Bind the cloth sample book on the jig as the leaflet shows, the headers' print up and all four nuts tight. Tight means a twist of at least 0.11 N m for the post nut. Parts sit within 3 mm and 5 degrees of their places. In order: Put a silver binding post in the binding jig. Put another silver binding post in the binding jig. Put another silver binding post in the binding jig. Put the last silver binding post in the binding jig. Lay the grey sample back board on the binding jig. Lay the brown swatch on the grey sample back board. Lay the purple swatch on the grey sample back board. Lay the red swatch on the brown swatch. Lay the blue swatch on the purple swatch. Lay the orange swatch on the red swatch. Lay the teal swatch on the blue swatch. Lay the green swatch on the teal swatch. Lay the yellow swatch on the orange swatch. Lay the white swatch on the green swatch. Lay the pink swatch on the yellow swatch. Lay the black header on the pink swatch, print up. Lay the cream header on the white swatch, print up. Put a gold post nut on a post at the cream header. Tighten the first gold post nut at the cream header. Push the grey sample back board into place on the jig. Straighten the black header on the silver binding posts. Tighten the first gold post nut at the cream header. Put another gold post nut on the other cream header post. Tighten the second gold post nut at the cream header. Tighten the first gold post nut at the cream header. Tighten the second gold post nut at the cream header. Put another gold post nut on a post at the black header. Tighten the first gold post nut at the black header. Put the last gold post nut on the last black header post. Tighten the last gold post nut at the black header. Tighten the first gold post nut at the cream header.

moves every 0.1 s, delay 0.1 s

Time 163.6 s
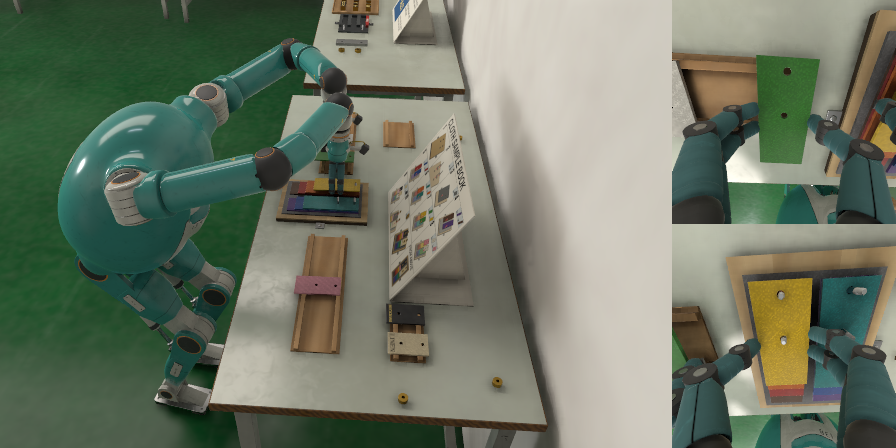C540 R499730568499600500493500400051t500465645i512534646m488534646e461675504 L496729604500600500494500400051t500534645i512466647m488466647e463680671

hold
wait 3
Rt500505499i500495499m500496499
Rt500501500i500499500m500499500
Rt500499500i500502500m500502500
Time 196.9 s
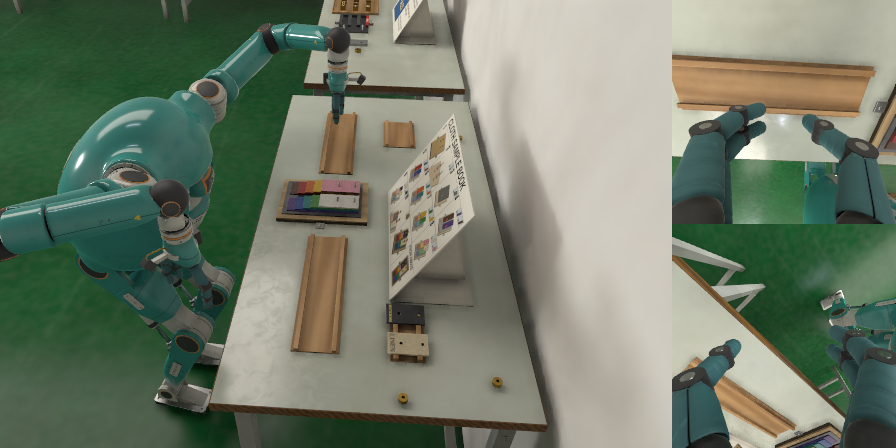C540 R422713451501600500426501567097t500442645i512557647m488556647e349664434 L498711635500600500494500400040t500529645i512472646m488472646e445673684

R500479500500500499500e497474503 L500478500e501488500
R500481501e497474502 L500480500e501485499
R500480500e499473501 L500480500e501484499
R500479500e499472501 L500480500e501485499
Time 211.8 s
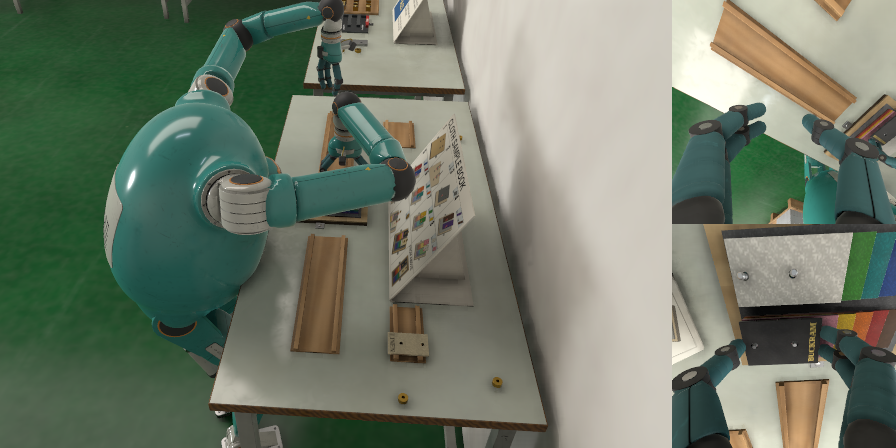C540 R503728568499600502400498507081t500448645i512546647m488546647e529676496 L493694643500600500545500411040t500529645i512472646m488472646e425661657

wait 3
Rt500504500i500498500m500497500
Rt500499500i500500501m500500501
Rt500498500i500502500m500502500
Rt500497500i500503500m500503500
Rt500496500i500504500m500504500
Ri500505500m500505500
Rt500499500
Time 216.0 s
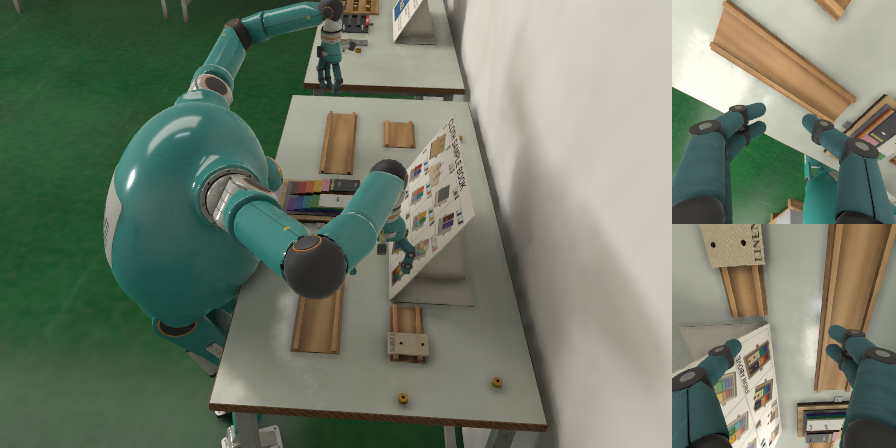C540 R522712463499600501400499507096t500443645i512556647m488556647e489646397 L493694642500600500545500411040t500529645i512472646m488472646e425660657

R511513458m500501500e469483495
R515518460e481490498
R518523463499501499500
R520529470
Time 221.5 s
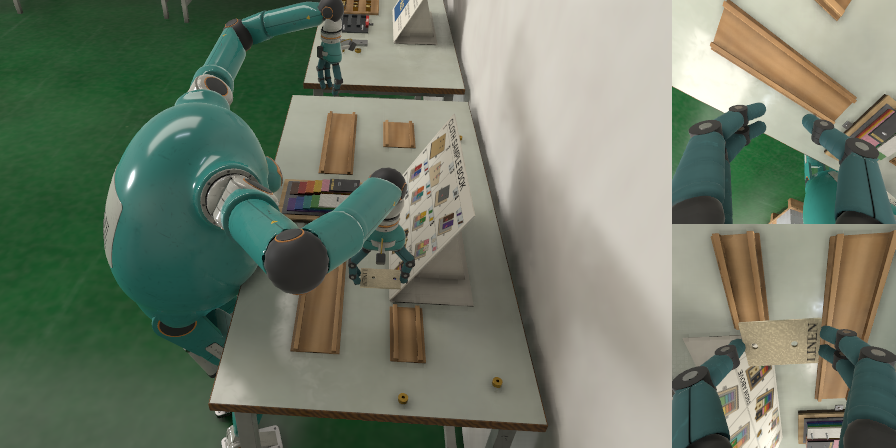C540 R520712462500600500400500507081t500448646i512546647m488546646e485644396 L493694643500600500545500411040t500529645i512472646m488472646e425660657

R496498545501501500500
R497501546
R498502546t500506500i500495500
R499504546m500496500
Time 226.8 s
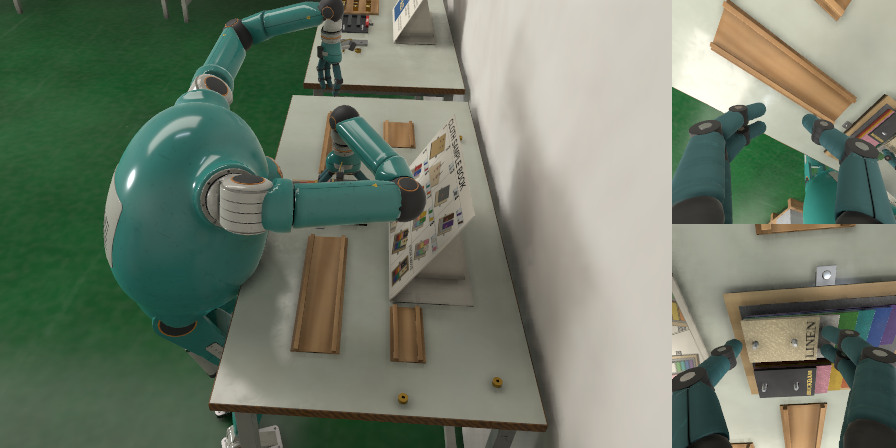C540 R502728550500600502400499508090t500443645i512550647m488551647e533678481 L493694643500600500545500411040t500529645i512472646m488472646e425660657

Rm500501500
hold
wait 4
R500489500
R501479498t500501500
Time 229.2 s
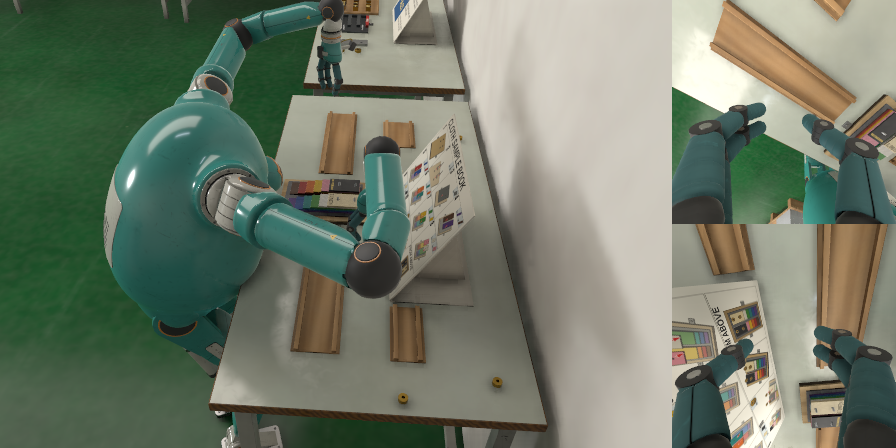C540 R520711483500600502401500514066t500458645i512540647m488541647e512660411 L493694642500600500545500411040t500529645i512472646m488472646e424660657

R503500455t500501500i500499500m500499500
R503503453500501500500t500505500i500497500m500497500
R503505453t500503500i500497500m500497500
R503506454499501500500i500498500m500498500e452469492
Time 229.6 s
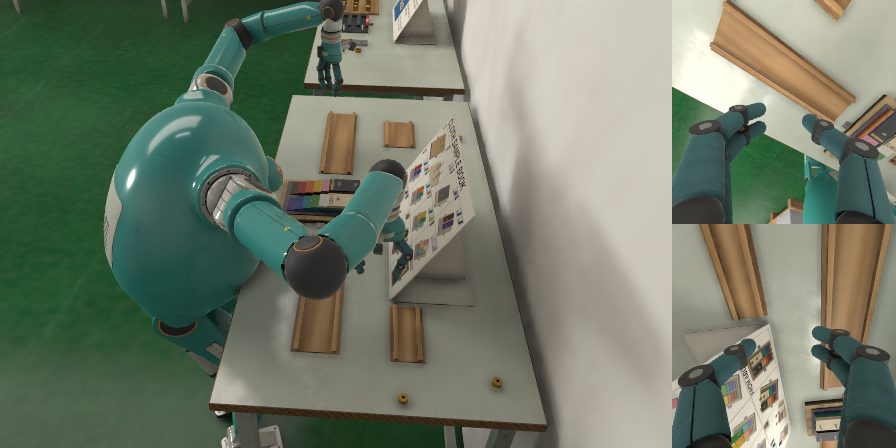C540 R521712463500600502401499515060t500461645i512538647m488539647e490646397 L493694642500600500545500411040t500529645i512472646m488472646e425660657

R504507455t500506499i500495499m500495499e459477496
R505508456500501500500t500505500i500495500m500495500e465481499
R506508456500501499500m500495500e473485500
R507509456t500503500e480489501
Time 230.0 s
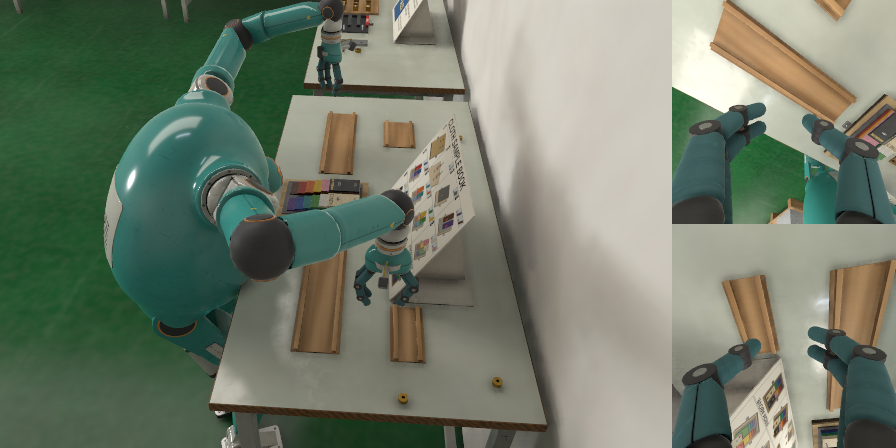C540 R523715443499600502401499516050t500466645i512533646m488534646e471635395 L493694643500600500545500411040t500529645i512472646m488472646e425661657

R508512457499501500500t500502500i500497500m500497500
R508514457t500502500
R509514458500501500500t500506499i500495499m500495499
R509517458500502500500t500504500i500495500m500495500
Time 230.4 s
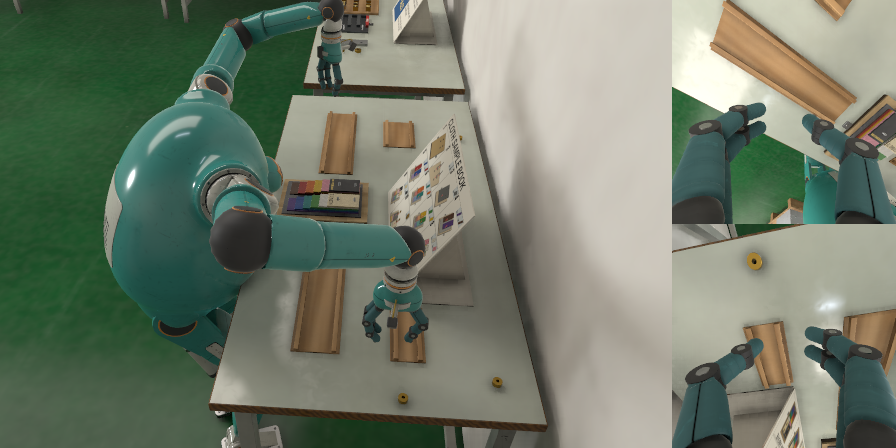C540 R526720424499600501402499518045t500469645i512531647m488531647e464631396 L493694643500600500545500411040t500529645i512472646m488472646e425660657

R510518459t500500501i500499500m500499500
R510517463499501499500t500503500i500497500m500497500
R506514474t500501500i500499500m500499500
R503512486t500505499i500496500m500496500
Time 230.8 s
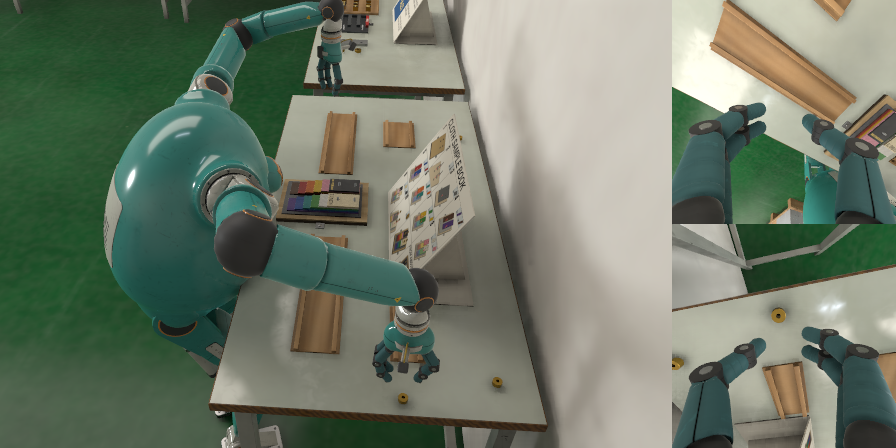C540 R530728407500600501402499520038t500472645i512527646m488527646e466633395 L493694642500600500545500411040t500529645i512472646m488472646e425660657

R502510491t500501500i500499500m500499500
R502509492t500505499i500496499m500496499
R501506496t500498500i500501500m500501500
Rt500498501
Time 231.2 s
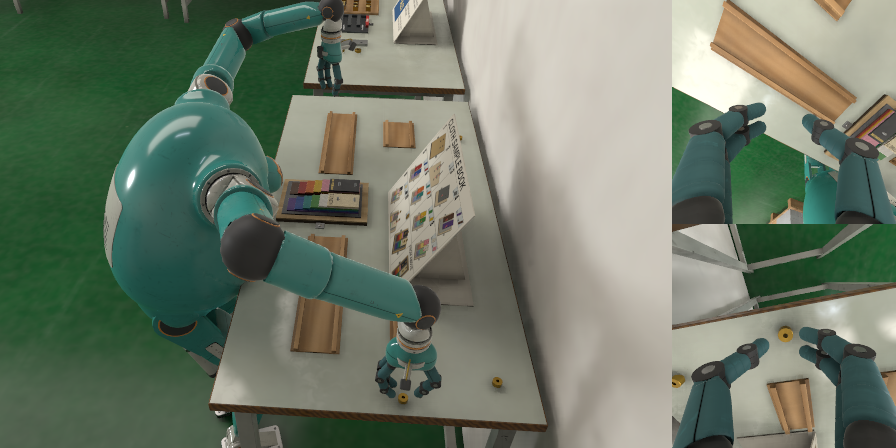C540 R531732403500600501402500520031t500476645i512524646m488524646e468634395 L493694643500600500545500411040t500529645i512472646m488472646e425660657

hold
hold
hold
R498503500
R497506501
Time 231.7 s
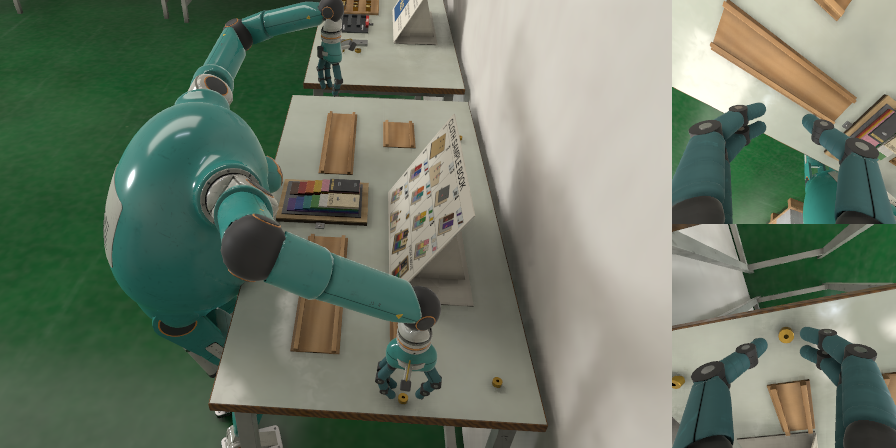C540 R531733403500600501402500520036t500473646i512526646m488526646e468634395 L493694643500600500545500411040t500529645i512472646m488472646e425660657

R498508501
R499508500
R500507500
R500507500
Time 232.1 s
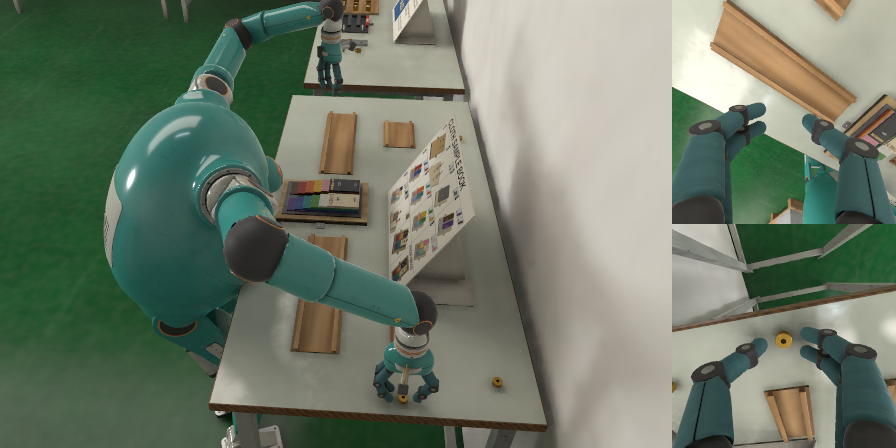C540 R530736403500600501402500520036t500473646i512526646m488526646e469635395 L493694643500600500545500411040t500529645i512472646m488472646e425660657

R499506500
hold
R500501501
hold
R500501500
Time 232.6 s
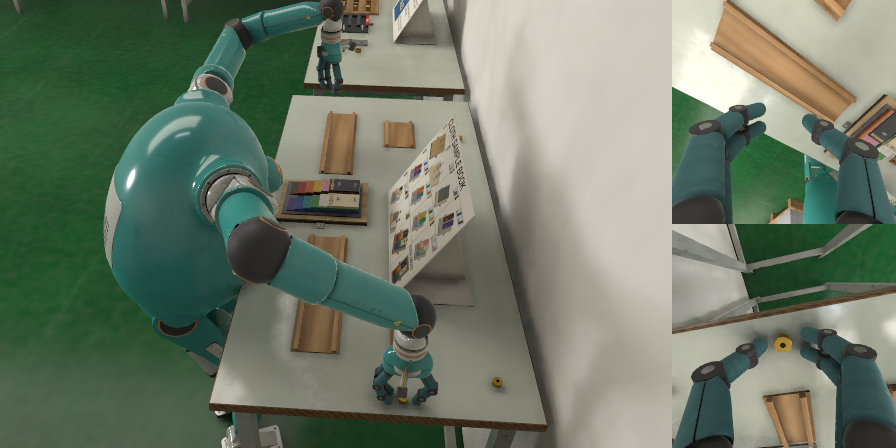C540 R530738403500600501402500520036t500473646i512526646m488526646e470636395 L493694643500600500545500411040t500529645i512472646m488472646e425660657

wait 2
Rt500509500i500492501m500493501
Rt500512500i500489500m500489500
Rt500512500i500488500m500488500
Rt500503499i500497499m500497499
Rt500507497i500495498m500495498
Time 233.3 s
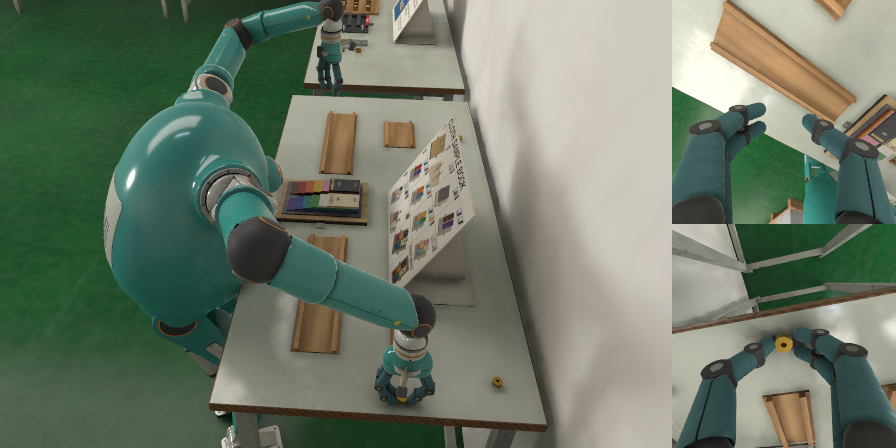C540 R530738403500600501402500520017t500483646i512517647m488517647e470636395 L493694643500600500545500411040t500529645i512472646m488472646e425660657

Rt500511496i500492497m500493497
Rm500492498
Ri500492498
hold
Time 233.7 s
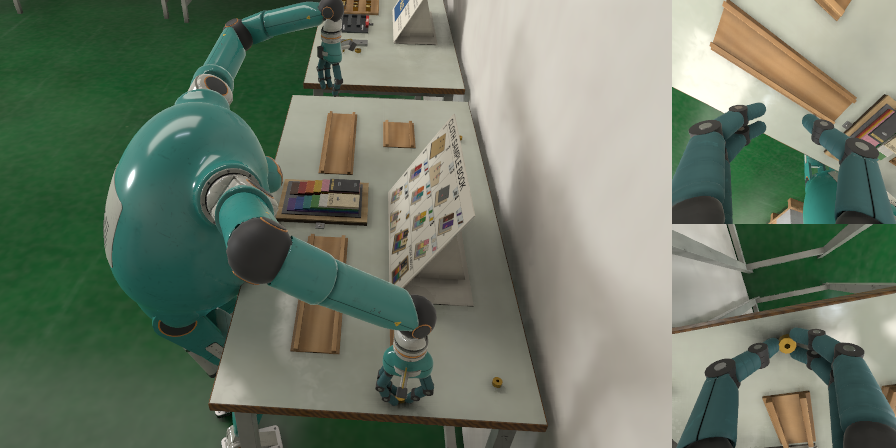C540 R530738403500600501402500520009t500487644i512514645m488514645e470636395 L493694643500600500545500411040t500529645i512472646m488472646e425660657

R500498500
R500495500
R500491500
R500487500
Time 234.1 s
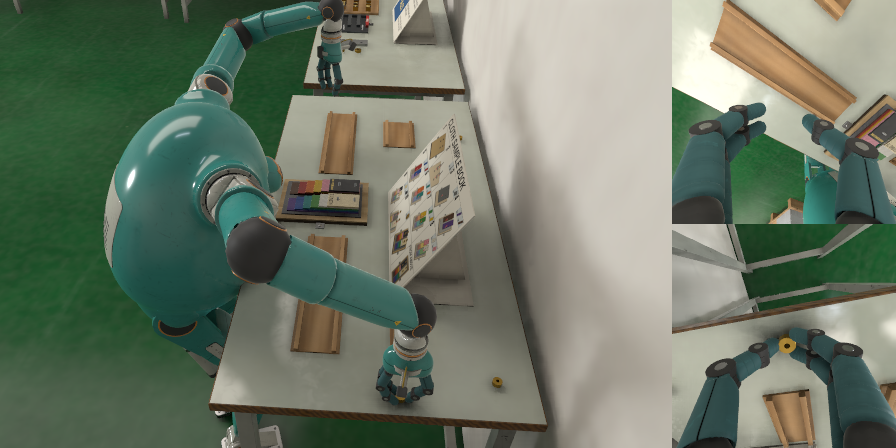C540 R530737403500600501402500520009t500487644i512514646m488513646e470635395 L493694642500600500545500411040t500529645i512472646m488472646e425660657

R498479507500496500500
R494471520500490501500
R491470530500486500500
R491475536500485500500
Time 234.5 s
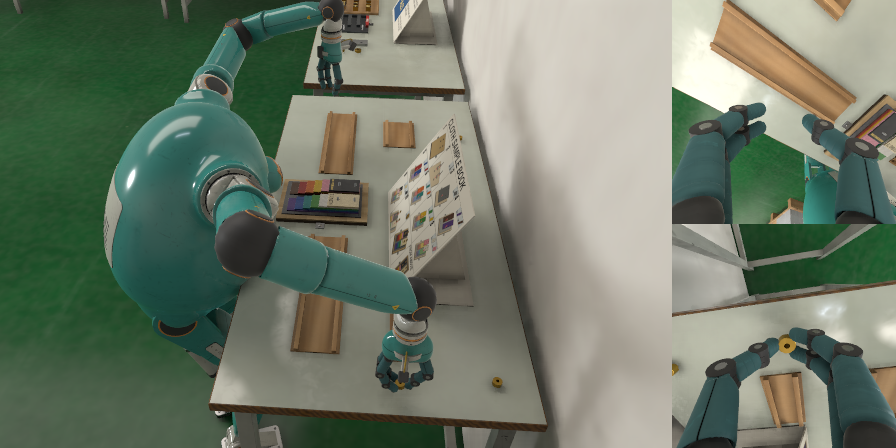C540 R529728407500600501401500513009t500487644i512514646m488513646e465632395 L493694642500600500545500411040t500529645i512472646m488472646e425660657

R492481539500485501500
R493484541500485501500
R493487543501484500500
R493489545501484500500e510509497
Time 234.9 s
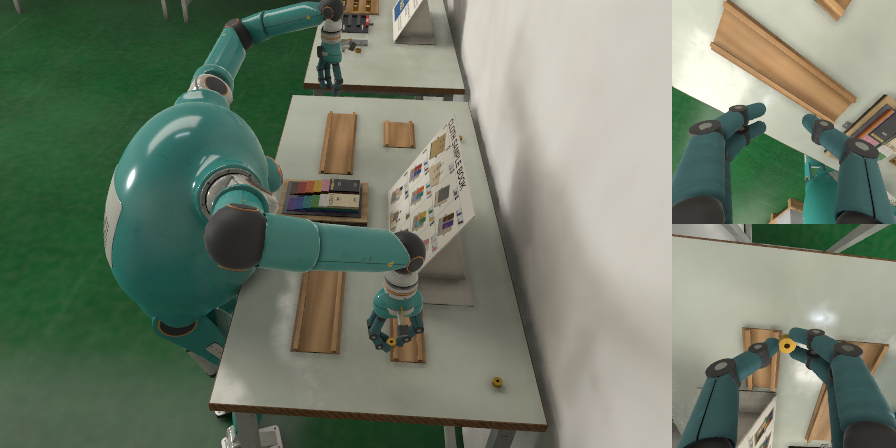C540 R525718424499600500401499489009t500487644i512514646m488513646e463631396 L493694643500600500545500411040t500529645i512472646m488472646e425660657

R494490546500485500500e518513496
R494491547500485500500
R494491547501485501500
R494492546501485501500
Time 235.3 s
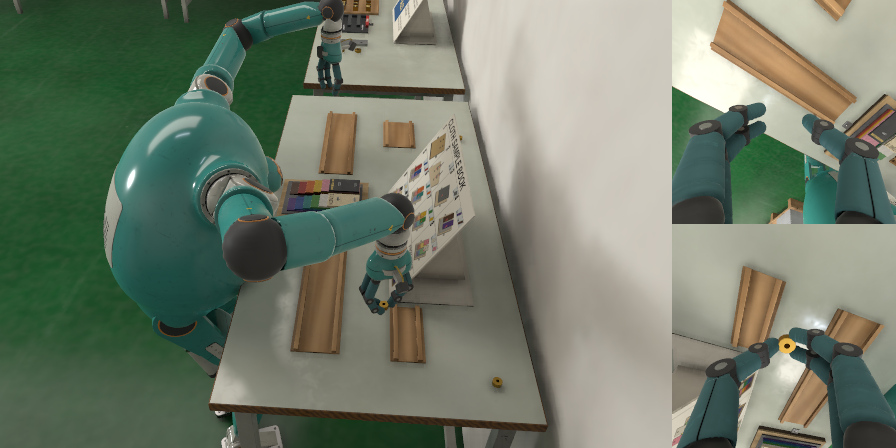C540 R522714444500600500406500466009t500487644i512514646m488513646e470635395 L493694643500600500545500411040t500529645i512472646m488472646e425660657

R495494546501484500500
R495496547500484500500
R495498547500485501500
R496499547501485500500
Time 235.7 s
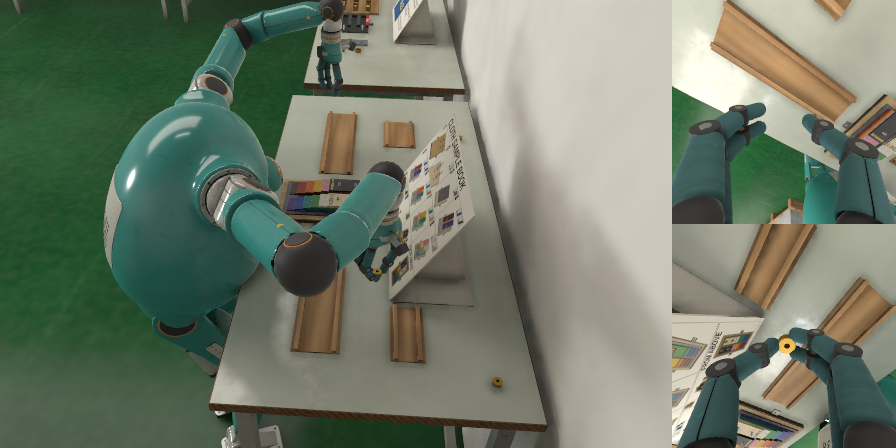C540 R520711465500600500417500444009t500487644i512514646m488513646e489646397 L493694642500600500545500411040t500529645i512472646m488472646e425660657

R497501547501485500500e552529533
R497502547500485500500e550526541
R497502547500485500500e545523546
R496502546500485500500e538519548
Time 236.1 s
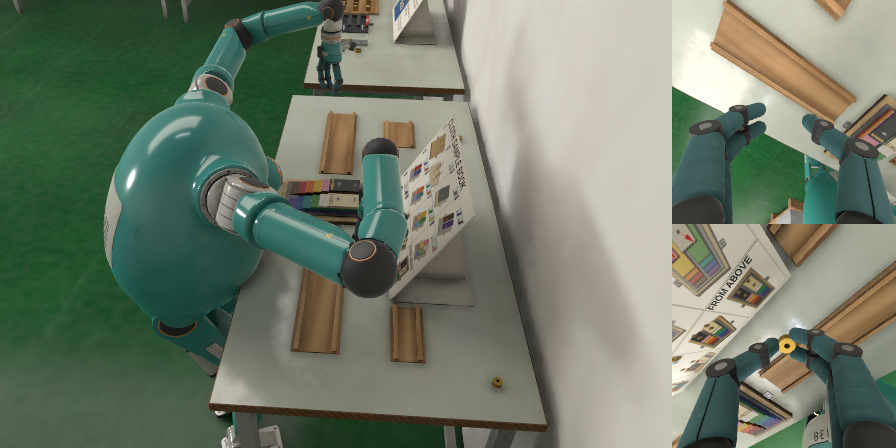C540 R519711486499600500432500427009t500487644i512514646m488513646e513660412 L493694642500600500545500411040t500529645i512472646m488472646e425660657

R494503546501485500500e532515549
R492505545501484500500e527513550
R490507545500484500500e522513552
R488506545500485500500e517510552
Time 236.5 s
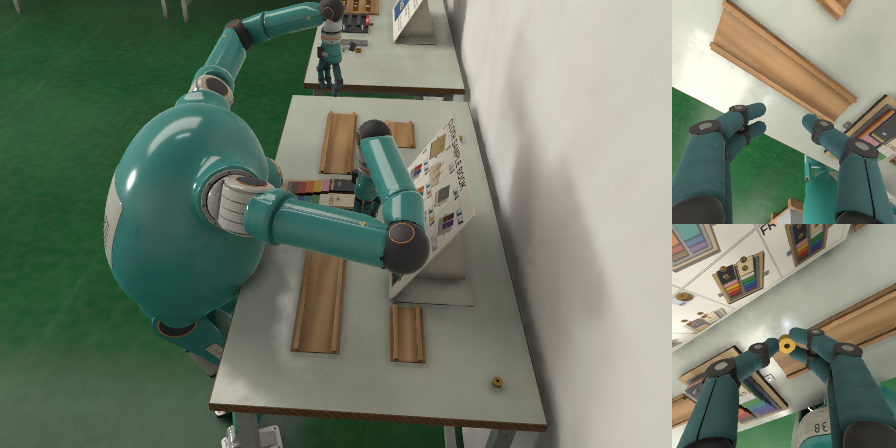C540 R516713506499600500451500413009t500487644i512513646m488513646e528667434 L493694642499600500545500410040t500529645i512472646m488472646e425661657

R485508544501485500500e512509551
R484510543501485500500
R484509543501485500500
R483510543500485500500
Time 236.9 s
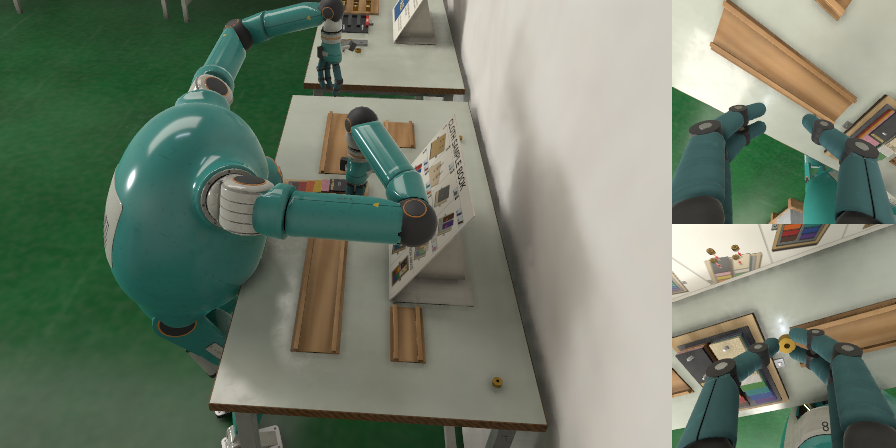C540 R510716526499600500473500404009t500487644i512513646m488513646e534672457 L493694643500600500545500411040t500529645i512472646m488472646e425660657

R482511542500484500500t500507497i500494498m500493497
R482510541501484500500
R485509533501488500500
R491507519
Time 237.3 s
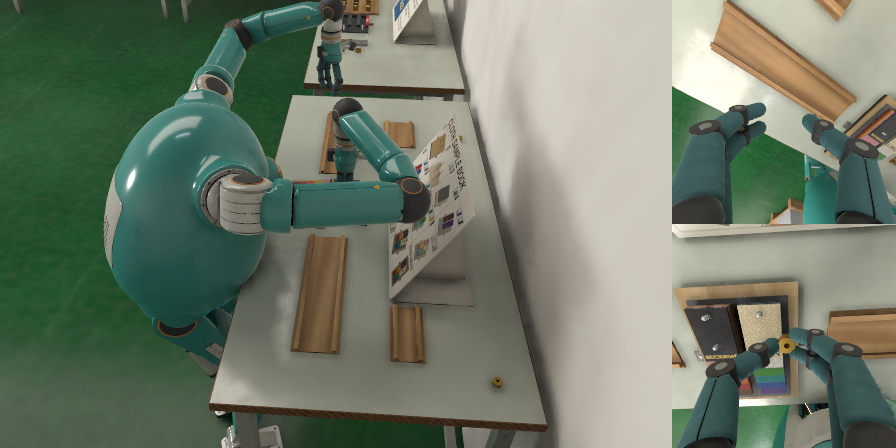C540 R502721545499600499497499400009t500487644i512513646m488513645e534675478 L493694643500600500545500411040t500529645i512472646m488472646e425660657

R496507509
R497507506
R497506505
hold
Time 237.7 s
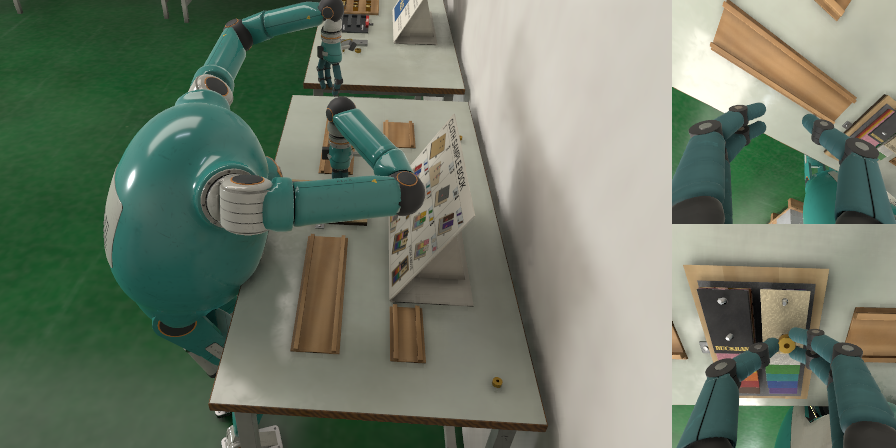C540 R500724551499600499501499400009t500487644i512513646m488513645e532677485 L493694642500600500545500411040t500529645i512472646m488472646e425660657

hold
hold
hold
hold
R500501500
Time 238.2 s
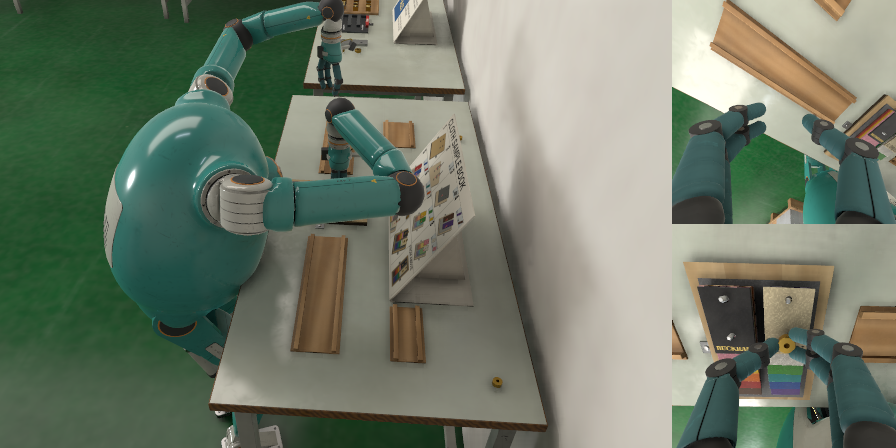C540 R499725551499600500501500400009t500487644i512513646m488513645e532677485 L493694643500600500545500411040t500529645i512472646m488472646e425660657

hold
R500501499
hold
hold
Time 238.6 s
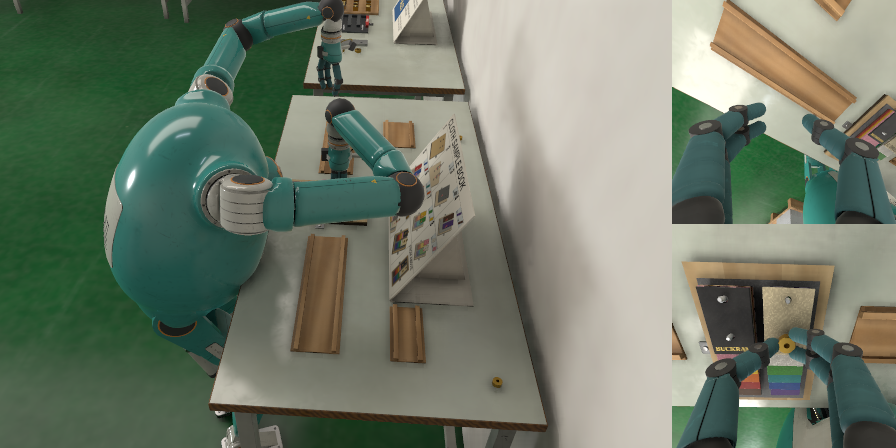C540 R499725551499600500501500400009t500487644i512513646m488513645e532678485 L493694643500600500545500411040t500529645i512472646m488472646e425660657

R500501500
R500502500
R500502500
R501502500
hold
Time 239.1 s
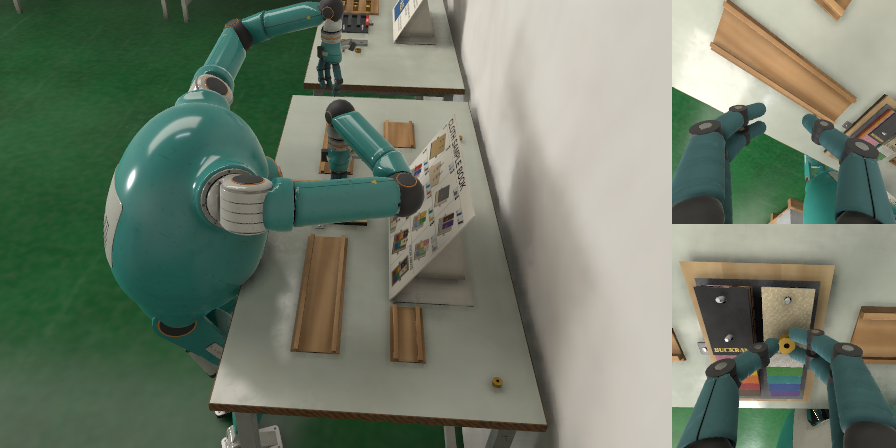C540 R499726551499600500501500400009t500487644i512513646m488513645e532678485 L493694643500600500545500411040t500529645i512472646m488472646e425660657

hold
hold
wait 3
R500501500
hold
